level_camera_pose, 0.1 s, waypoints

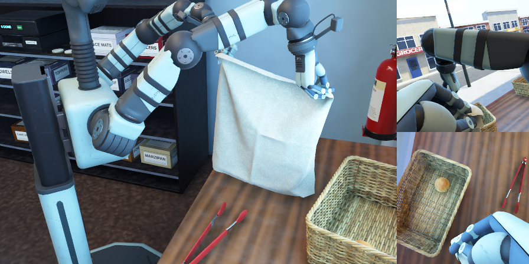R 303 308 801, 78 58 23, -46 79 -41, 0, tips 10 51 98, 18 40 103, 2 51 108, -11 41 102. L 53 258 946, -10 71 -70, -77 38 51, 0, tips 13 -37 103, 18 -47 105, 4 -45 104, -10 -42 102. Camera 673, -2 46 89, 100 4 0
R576577450578558523454579459000t500500500i500500500m500500500r500500500 L513565486490571430423538551000t500500500i500500500m500500500r500500500

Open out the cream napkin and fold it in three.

R579576459576560526459575448000t503500501i499497499m502490495 L516565494498576435419537546000t501494498i499506498m500501499
